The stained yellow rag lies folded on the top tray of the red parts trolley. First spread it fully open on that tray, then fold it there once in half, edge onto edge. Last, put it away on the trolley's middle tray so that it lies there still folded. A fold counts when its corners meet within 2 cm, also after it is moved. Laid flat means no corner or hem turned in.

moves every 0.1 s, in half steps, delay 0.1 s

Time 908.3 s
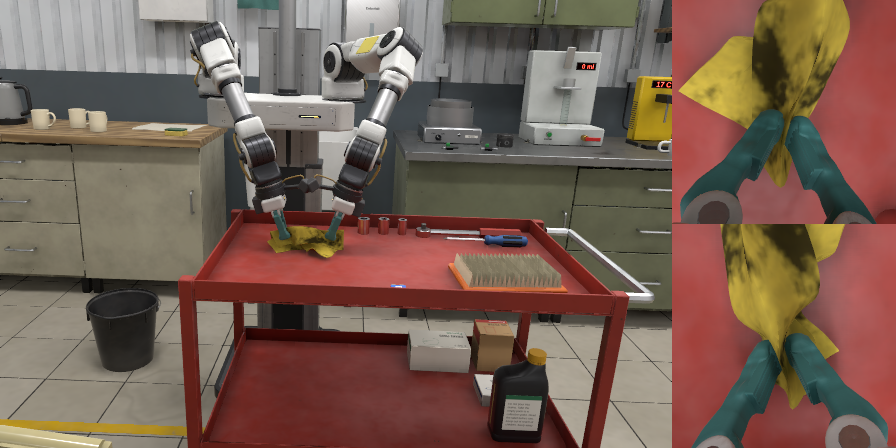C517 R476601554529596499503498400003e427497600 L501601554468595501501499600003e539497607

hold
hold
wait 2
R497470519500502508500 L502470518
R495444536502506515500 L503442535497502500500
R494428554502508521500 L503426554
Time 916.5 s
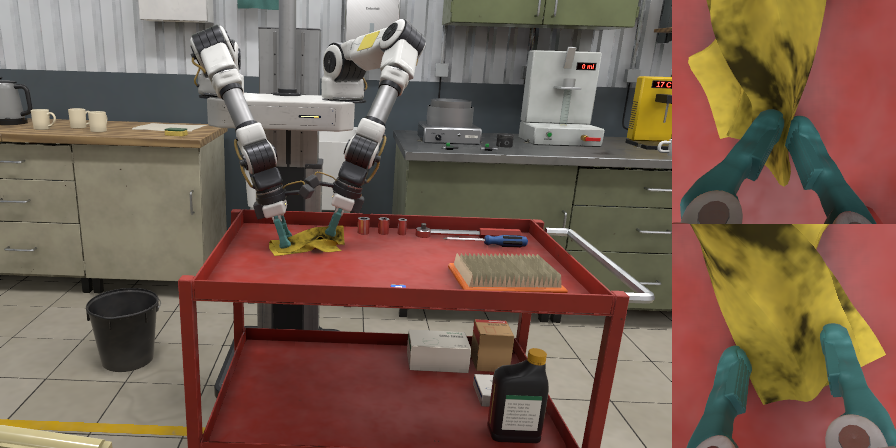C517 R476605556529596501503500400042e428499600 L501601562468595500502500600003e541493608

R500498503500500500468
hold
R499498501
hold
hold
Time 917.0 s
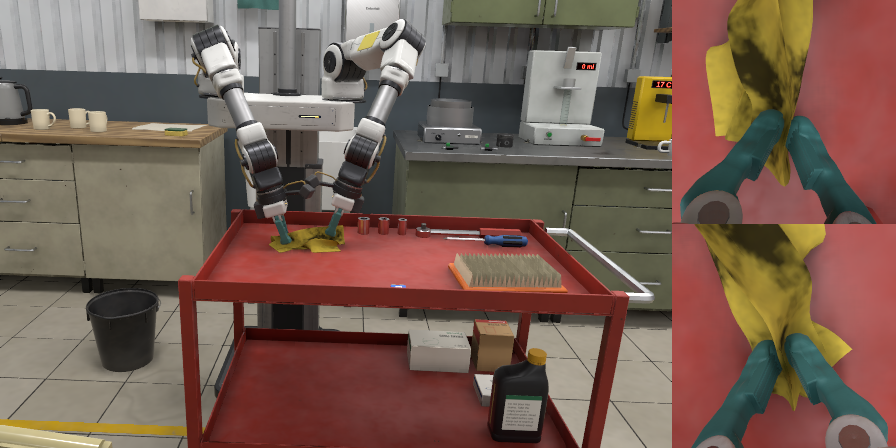C517 R476605556529596501503500400003e428499600 L501601562468595500502500600003e541493608

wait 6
R497500500
hold
hold
hold
R499502501
R499506501499500499500
R499506501499500499510
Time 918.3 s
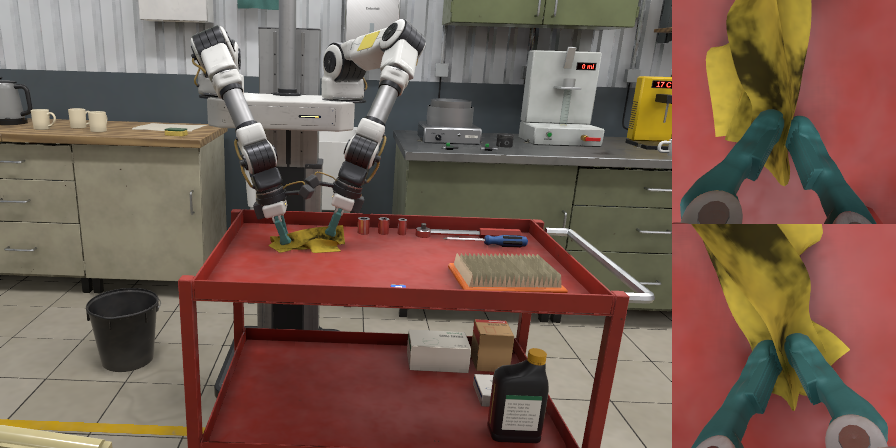C517 R476605556529596501503500400003e428499600 L501601562468595500502500600003e541493608

R500504500499500499506
R500502497500500500515
R498500496
R498498496500500500515
hold
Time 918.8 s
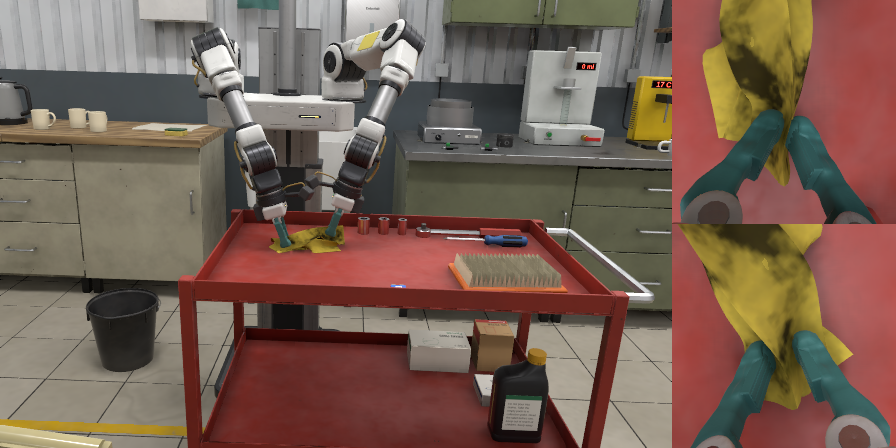C517 R476606555529596500503499400011e428500600 L501601562468595500502500600003e541493608

R499498499500500500522
R500500497
R498500496500500500510
R498500496
hold
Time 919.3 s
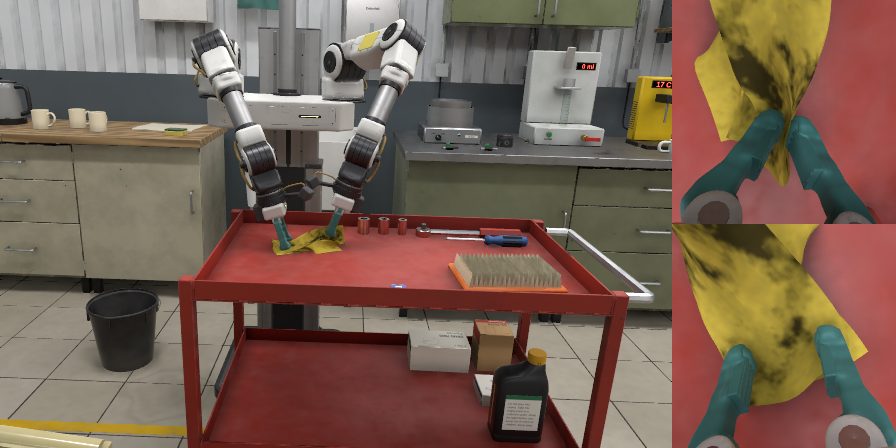C517 R476606554529596500503500400045e428501600 L501601562468595500502500600003e541493608

hold
R499500501
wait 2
R499492504500496500500
R499484507500492500516 L499494501
R502478513500492500500 L500488500
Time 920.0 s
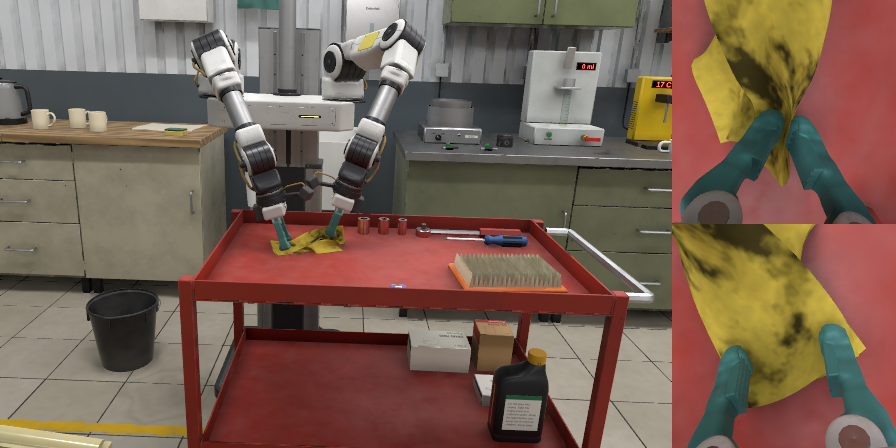C517 R476605554529596501505500400046e428501600 L501601562468595500502500600003e541493608

R502478518 L500480497
R504484520 L498472496
R504490514 L497468494
R500494508 L497472494e506492505
R499496504 L498476496
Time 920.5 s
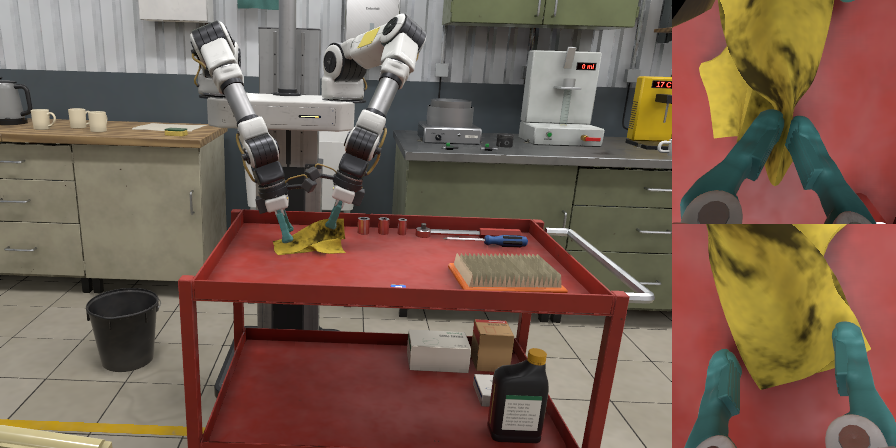C517 R477602557529596502507500400062e428497600 L501596561468595500502500600003e541490609

L499484499
hold
hold
hold
hold
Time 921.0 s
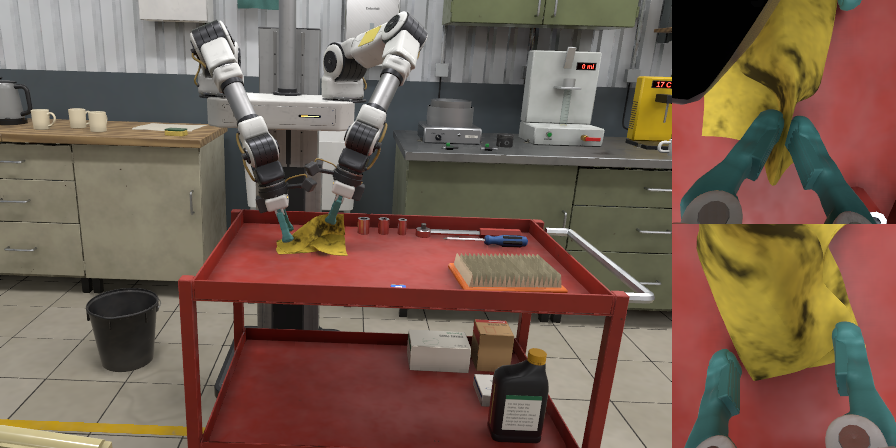C517 R477602557529596502507500400062e428496600 L501593560468595500502500600003e542488610

hold
L496486502
L493472502
L489466503
L489468503
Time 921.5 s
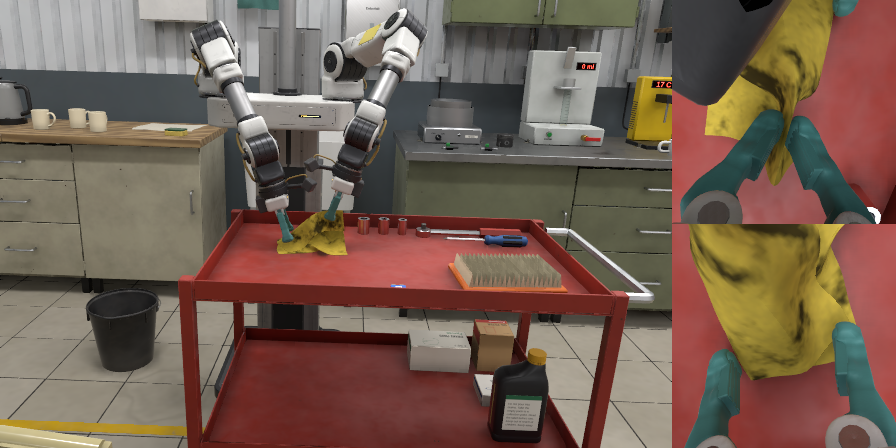C517 R477602557529596502507500400062e428496600 L500590560468595500502500600003e542487610

L490480502
hold
hold
hold
hold
R493482502501498490500
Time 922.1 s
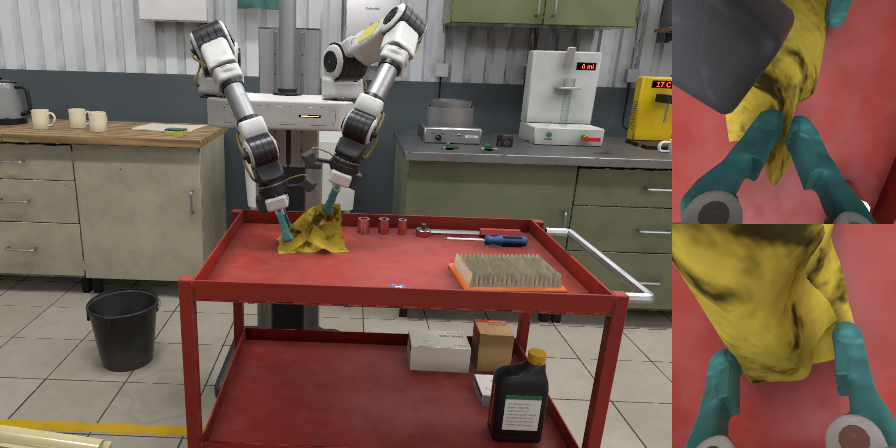C517 R477602557529596502507500400062e428496600 L499587560468595500502500600003e541484611

R489468501502496480484
R491464495502496474500
R498472490503496476500
R508484491503494479500
R514494494502494483500
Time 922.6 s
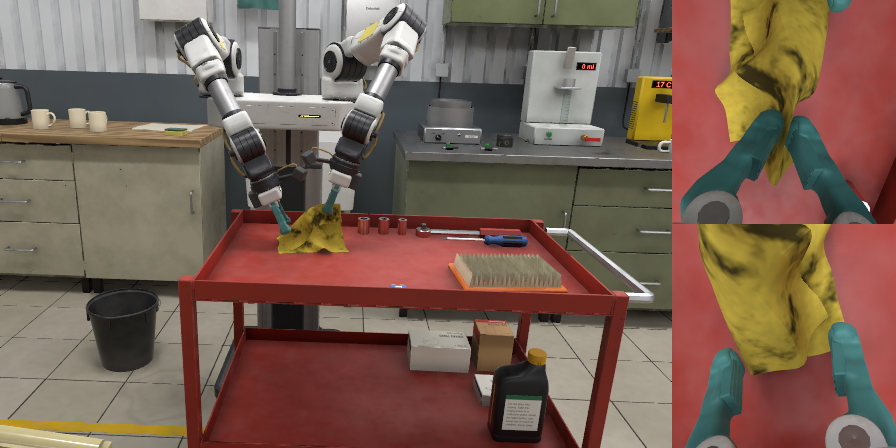C517 R476596556542591504510500400048e418496600 L498587560468595500502500600003e541484611

R515508498499496489500 L500498503
R516518501
R516522503
R513520504
R507512501
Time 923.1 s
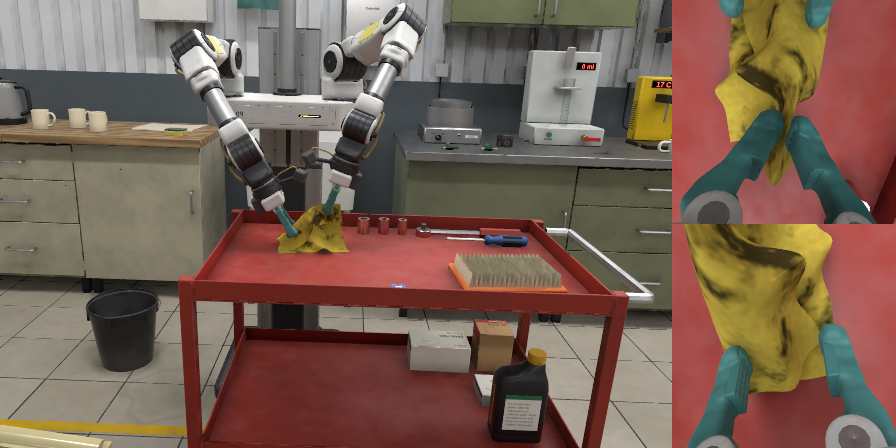C517 R480598555550587506513499401046e417503599 L499587560468595500502500600003e541484611

R503504503
hold
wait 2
R499498501
R500500503
R502502504
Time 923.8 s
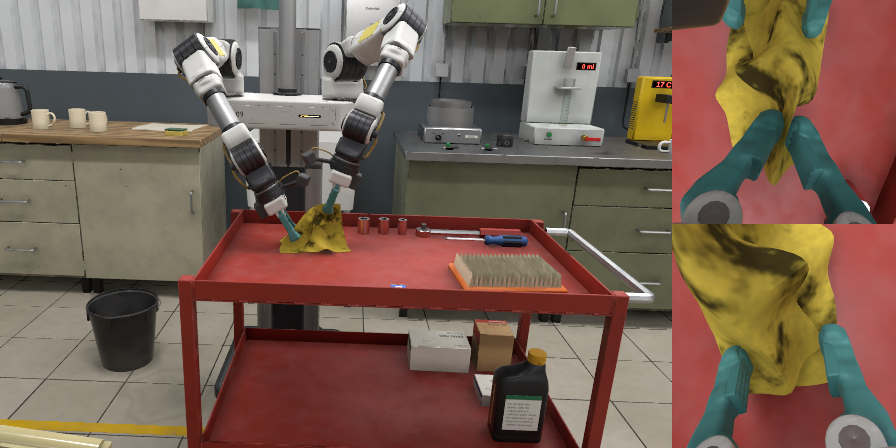C517 R481600555549587506513499401046e418504599 L499587560468595500502500600003e541484611

R503504506
hold
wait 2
R497498503500500500460
R497498503500500500460
R499498501500500500460
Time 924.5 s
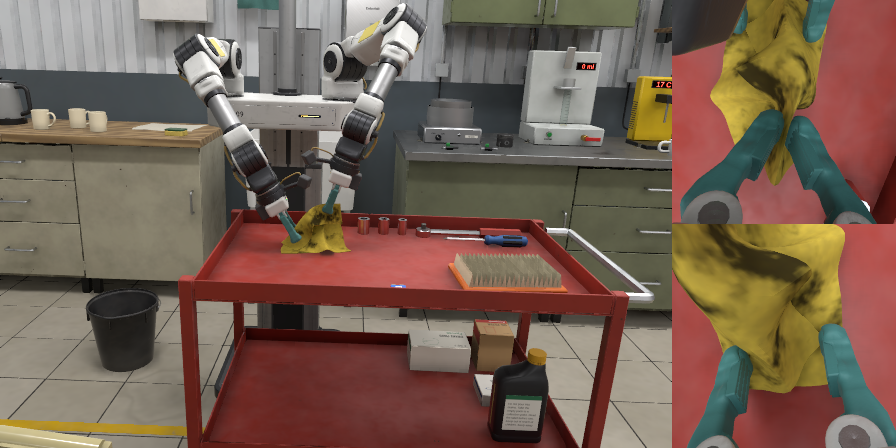C517 R482601556549587506513499401046e418505599 L499587560468595500502500600003e541484611

R499498501
hold
R499498501500500500464
hold
hold
